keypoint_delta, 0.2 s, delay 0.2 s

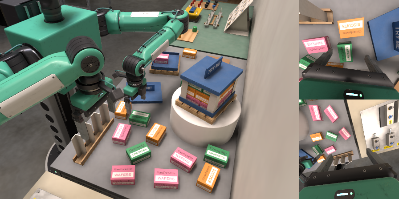R -142 457 430, 0 100 -1, -49 0 -87, 110. L -60 684 751, 1 100 1, 52 -1 85, 106. Base. Camera 778, 0 66 75, 100 0 0

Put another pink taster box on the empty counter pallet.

R500500500 L455499413475501512528500487
